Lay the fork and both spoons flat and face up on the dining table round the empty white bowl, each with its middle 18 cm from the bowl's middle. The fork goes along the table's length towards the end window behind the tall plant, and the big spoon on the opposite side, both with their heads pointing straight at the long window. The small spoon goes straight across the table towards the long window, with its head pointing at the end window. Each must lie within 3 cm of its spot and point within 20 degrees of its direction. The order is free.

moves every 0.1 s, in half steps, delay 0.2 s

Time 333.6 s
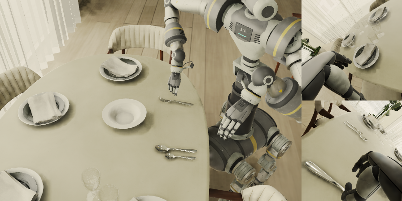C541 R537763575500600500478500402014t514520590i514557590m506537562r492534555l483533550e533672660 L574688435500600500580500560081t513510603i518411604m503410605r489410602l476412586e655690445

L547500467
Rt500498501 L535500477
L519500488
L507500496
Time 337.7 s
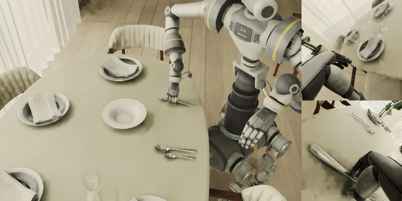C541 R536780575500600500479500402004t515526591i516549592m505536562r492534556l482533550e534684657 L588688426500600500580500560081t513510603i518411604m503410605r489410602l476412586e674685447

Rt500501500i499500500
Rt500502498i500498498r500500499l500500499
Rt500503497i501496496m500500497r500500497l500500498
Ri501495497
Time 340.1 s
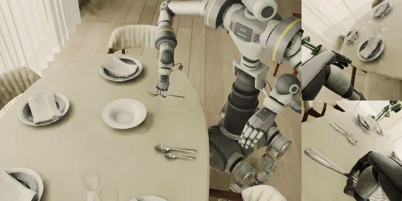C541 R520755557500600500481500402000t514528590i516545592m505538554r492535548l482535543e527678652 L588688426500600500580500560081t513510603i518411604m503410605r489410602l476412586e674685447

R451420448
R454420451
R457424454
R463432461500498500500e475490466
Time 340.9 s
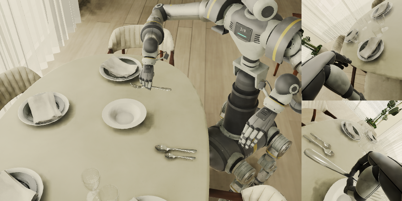C541 R501724537500600500483500401000t514528590i516545592m505538554r492535548l482535543e517677638 L588688426500600500580500560081t513510603i518411604m503410605r489410602l476412586e674685447

hold
hold
hold
R500506500 L500506500
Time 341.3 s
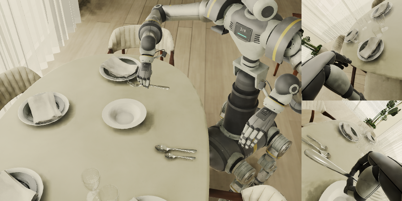C541 R499721535500600500483500402000t514528590i516545592m505538554r492535548l482535543e515677635 L588688426500600500580500560081t513510603i518411604m503410605r489410602l476412586e674685447

R500520500501500498500e496516499 L498520499e499516496
R500538500e489532497 L498538499501500498500e498530492
R498554499501500498500e485542500 L495552497e497542490
R498558499502500499500e485546500 L497558497501500498500e500546494
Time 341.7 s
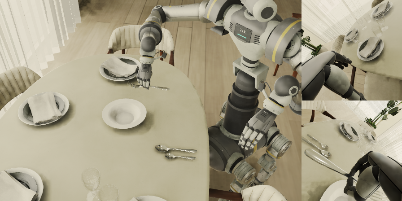C541 R499724536501600500483501402000t514528590i516545592m505538554r492535548l482535543e515678635 L588691426500600500580500560081t513510603i518411604m503410605r489410602l476412586e674686447

R500554500e485544500 L500554500e500548494
R501544502e486538502 L500544500e498546494
R500538500e486534502 L498538499e496546493
R500538500499500498500e486534502 L500538500e494550493
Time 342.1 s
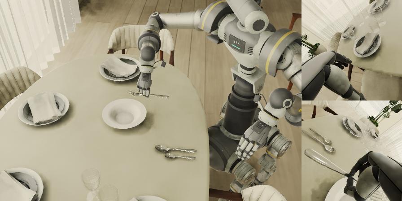C541 R499736535501600502483502402000t514528590i516545592m505538554r492535548l482535543e512688635 L587703425502600501580498560081t513510603i518411604m503410605r489410602l476412586e674696446

R500538500e484534503 L501538502e492554494
R500538500500500500500e484534503 L501540502e491560497
R500532500499500502500e484530503 L502534501501500502500e489560497
R502520499e485524505 L504522501499500502500e485556492
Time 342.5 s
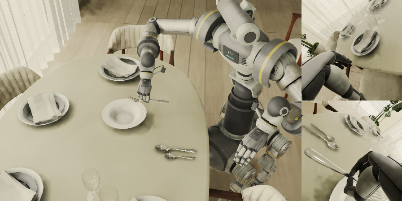C541 R499745535502600501483502402000t514528590i516545592m505538554r492535548l482535543e508695636 L587711425501600501580498560081t513510603i518411604m503410605r489410602l476412586e673707444

R502504499499500502500e491512505 L505504503e489534493
R500496500499500502500 L502496501498500501500
L503494503
L501502502500500500500
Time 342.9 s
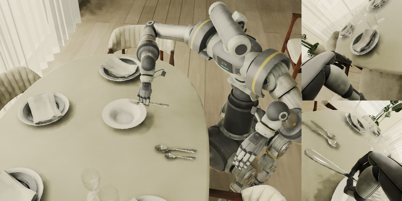C541 R499748535500600501483501402000t514528590i516545592m505538554r492535548l482535543e505700636 L588715426500600500580500560081t513510603i518411604m503410605r489410602l476412586e670718443

hold
hold
R491504490
R476508476
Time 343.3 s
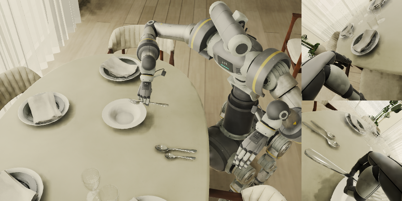C541 R499748535500600500483500402000t514528590i516545592m505538554r492535548l482535543e506700637 L588715426500600500580500560081t513510603i518411604m503410605r489410602l476412586e670718443

R458518456
R445522441500498500500
R436526432
R430528425500498500500
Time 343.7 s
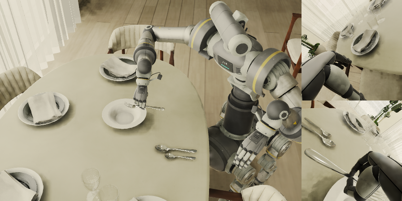C541 R493750529500600500483500401000t514528590i516545592m505538554r492535548l482535543e503704631 L588715426500600500580500560081t513510603i518411604m503410605r489410602l476412586e670718443

R427526422
R424522420e473526410
R425526422500498500500
R427534424
